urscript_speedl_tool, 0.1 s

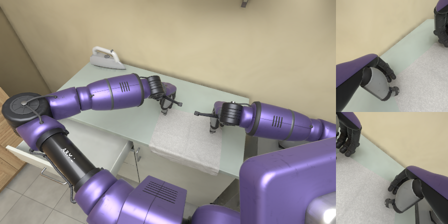R 314 859 622, 0 100 1, 34 -1 94, 34, tips 27 52 217, 37 112 219, 7 112 219, -22 113 212, -48 117 191. L 42 864 748, 0 100 1, -34 0 -94, 34, tips 26 -51 218, 37 -112 219, 7 -112 219, -22 -113 213, -48 -117 191. Camera 1807, 4 77 64, 100 -6 0

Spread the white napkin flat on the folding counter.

speedl(in_tool([-0.022, 0.042, 0.047, 0.00, 0.00, 0.00]), a=5) # right
rq_move(203) # right
set_thumb([0.000, 0.000, 0.000]) # right
set_index([0.000, 0.000, 0.000]) # right
set_middle([0.000, 0.000, 0.000]) # right
set_ring([0.000, 0.000, 0.000]) # right
set_little([0.000, 0.000, 0.000]) # right
speedl(in_tool([-0.003, 0.010, 0.052, 0.00, 0.00, 0.00]), a=5) # left
rq_move(203) # left
set_thumb([0.000, 0.000, 0.000]) # left
set_index([0.000, 0.000, 0.000]) # left
set_middle([0.000, 0.000, 0.000]) # left
set_ring([0.000, 0.000, 0.000]) # left
set_little([0.000, 0.000, 0.000]) # left
